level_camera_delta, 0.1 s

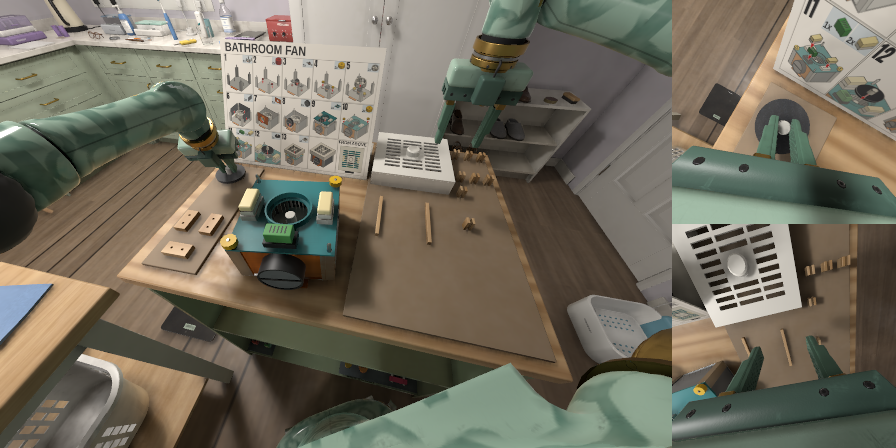R 238 227 408, 0 100 0, 98 0 -21, 60. L -288 363 500, -3 91 40, 100 0 8, 17. Base. Head -17 50. Camera 1260, 0 77 64, 100 0 0

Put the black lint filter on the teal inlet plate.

R500500500 L501478500500500500494 B500500500
